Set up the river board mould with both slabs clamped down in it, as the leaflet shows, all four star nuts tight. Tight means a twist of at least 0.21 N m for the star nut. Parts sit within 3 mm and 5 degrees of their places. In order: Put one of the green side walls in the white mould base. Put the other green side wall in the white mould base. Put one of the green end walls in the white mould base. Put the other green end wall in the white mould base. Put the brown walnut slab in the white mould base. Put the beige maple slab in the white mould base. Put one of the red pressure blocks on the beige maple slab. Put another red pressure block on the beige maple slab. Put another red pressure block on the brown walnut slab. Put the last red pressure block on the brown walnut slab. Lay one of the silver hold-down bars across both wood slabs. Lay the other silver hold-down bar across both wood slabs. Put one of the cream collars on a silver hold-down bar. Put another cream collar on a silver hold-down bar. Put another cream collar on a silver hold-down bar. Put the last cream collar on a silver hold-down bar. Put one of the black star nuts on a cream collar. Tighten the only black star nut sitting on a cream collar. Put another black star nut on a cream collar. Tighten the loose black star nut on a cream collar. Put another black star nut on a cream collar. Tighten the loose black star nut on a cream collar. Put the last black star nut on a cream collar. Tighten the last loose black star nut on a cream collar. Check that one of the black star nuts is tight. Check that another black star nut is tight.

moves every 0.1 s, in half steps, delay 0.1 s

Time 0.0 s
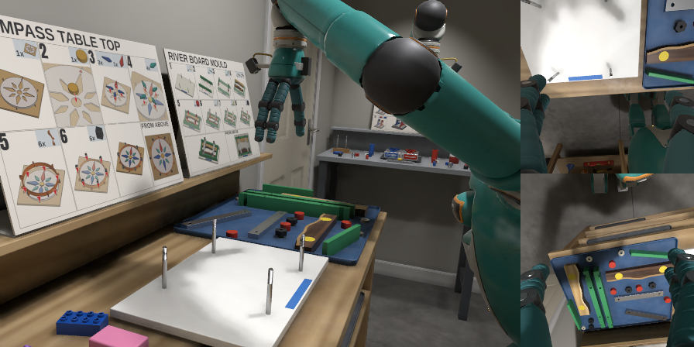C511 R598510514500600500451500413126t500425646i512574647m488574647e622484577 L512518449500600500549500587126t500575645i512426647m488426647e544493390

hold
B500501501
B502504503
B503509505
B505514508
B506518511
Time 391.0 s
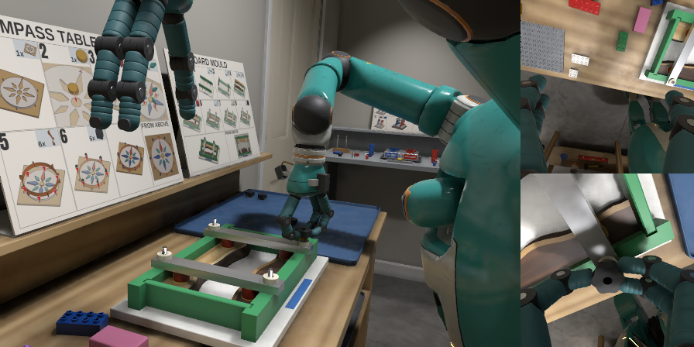C511 R524568446500600500576500564023t500478629i512518630m488518630e546486513 L477505352500600500521500598126t500575645i512426647m488426647e526481307

R500498500500594500500
R500500500500602500500e501486493
R500500500500604500500
R502498499500606500500
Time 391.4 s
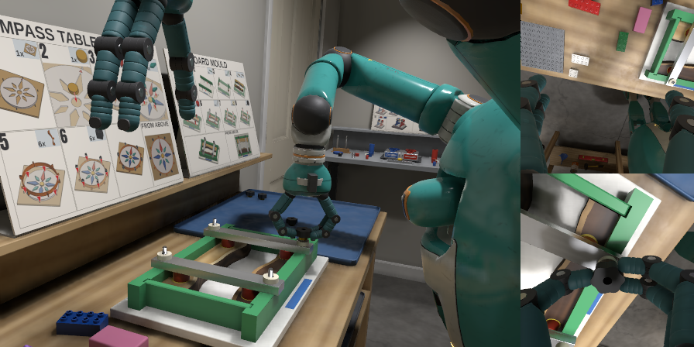C511 R524568446500600500600500503023t500478629i512518630m488518631e546483512 L477505352500600500521500598126t500575645i512426647m488426647e526481307

R502500499500606500500e504482491
R502500499500604500500
R500500500501604502500
R500500500500604500500e500486491
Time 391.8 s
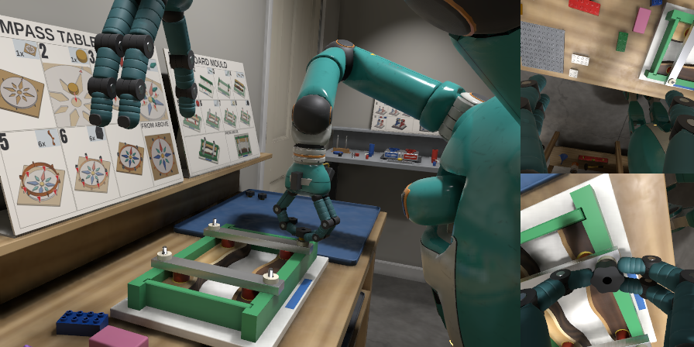C511 R524568446500600500571500430023t500478629i512518630m488518631e547480511 L477505352499600500521500598126t500575645i512426647m488426647e527480307

R500498500500604500500
R500498500500604500500e503482489
R499498498500606500500
R499500498500604500500
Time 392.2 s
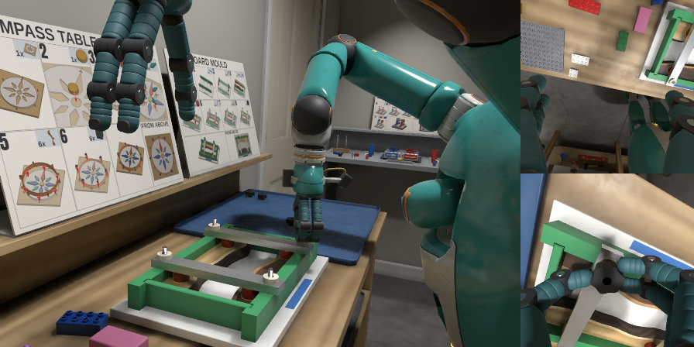C511 R524568446500600500500500400023t500478629i512518630m488517631e547477509 L476505352500600500521500598126t500575645i512426647m488426647e526481307

R500500500500604500500e503482487
R500498500501604502500
R500498500501606502500e505478484
R500498500500604500500
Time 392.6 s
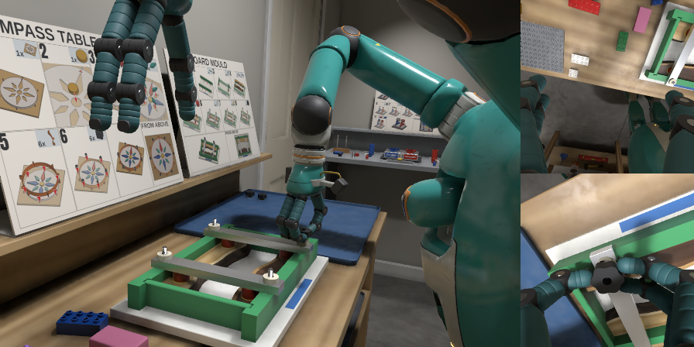C511 R524568446500600501428500430023t500478629i512518630m488517630e548473506 L476506352500600500521500598126t500575645i512426647m488426647e526481307

R499500498500604500500e504476482
R499500498500604500500
R500498500501604502500
R500498500501604502500e506474481
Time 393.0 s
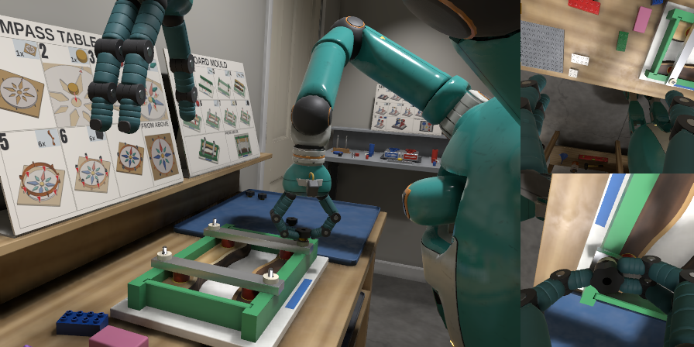C511 R524568446500600501400500503022t500478629i512518630m488517630e549468502 L477506352500600500521500598126t500575645i512426647m488426647e526481307

R500498500498604501500
R499498498498604501500e509474473
R500498500500600500500
R500498500501584502500
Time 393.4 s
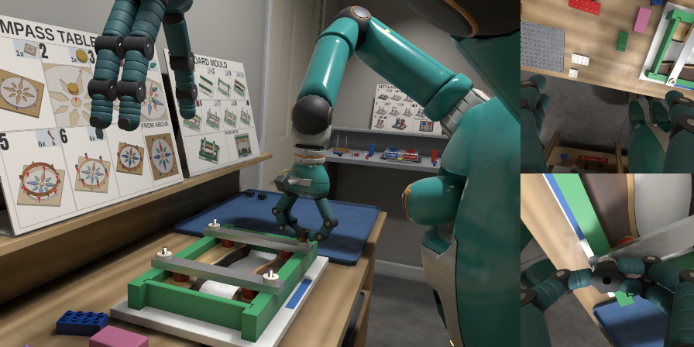C511 R524568446500600500432500574022t500478629i512518630m488517631e550463498 L477505352500600500521500598126t500575645i512426647m488426647e526481307

R500498500501564502500
R500498500500534500500i500495498m500494497
hold
R499498498500502500500
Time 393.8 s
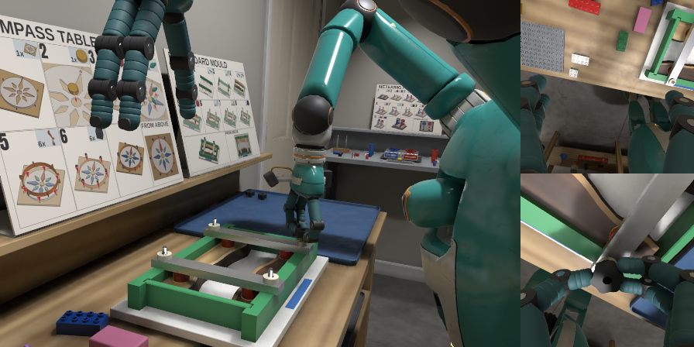C511 R524568446500600501474499597023t500478629i512518630m488517631e552459494 L477505352500600500521500598126t500575645i512426647m488426647e526481307

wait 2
Rt500506498i500496499m500495498
Rt500502499i500498499m500498499
Rt500499500i500501500m500501500
Rt500498500i500502500m500502500
Rt500496500i500503500m500503500
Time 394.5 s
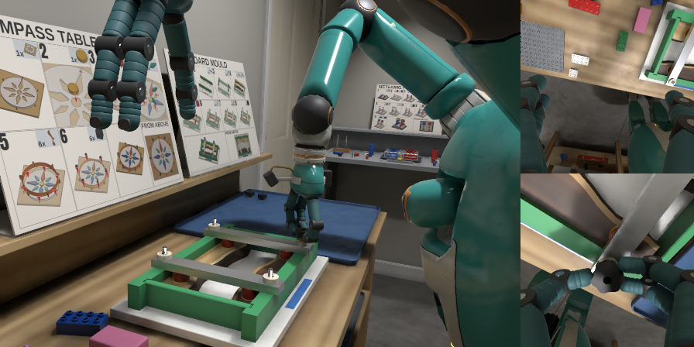C511 R524568446500600501475499597025t500477630i512519631m488519631e552459494 L477505352500600500521500598126t500575645i512426647m488426647e526481307

R500500500t500495500i500504499m500504499
Rt500494500i500508499m500509499
Rt500497500
Ri500505500m500505500
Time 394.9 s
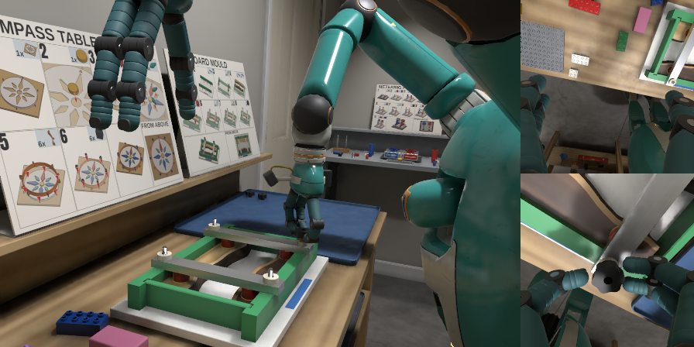C511 R524568446500600501475499597036t500472629i512525630m488525630e552459494 L477505352500600500521500598126t500575645i512426647m488426647e526481307

hold
R500500500500498500500
R500500500500492500500
R501502502500482500500
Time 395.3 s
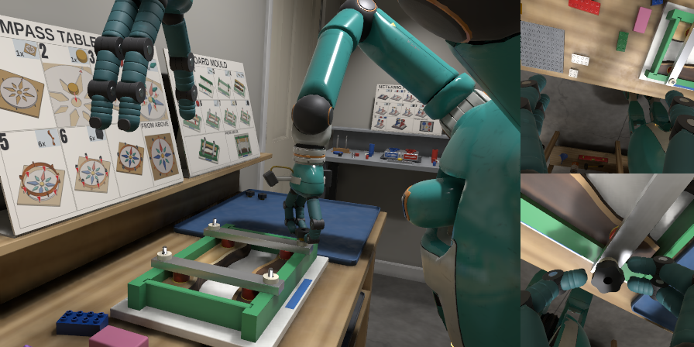C511 R524568446500600501474499596040t500471629i512528630m488528630e552459494 L477505352500600500521500598126t500575645i512426647m488426647e526481307

R501502502500466500500e498506505
R500500500502448499500
R502500499502424499500
R500500500499406498500e493522526
